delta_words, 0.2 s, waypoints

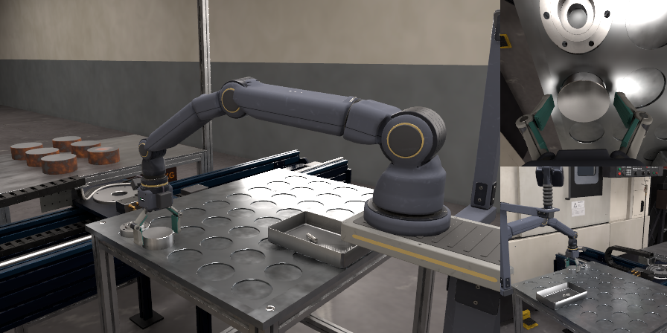R -231 443 1008, 0 100 0, 71 0 70, 96. Camera 456, 0 25 97, 100 1 0

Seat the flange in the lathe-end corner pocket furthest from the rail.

R left 5 up 24 away 5 tipaway 2 tipleft 2
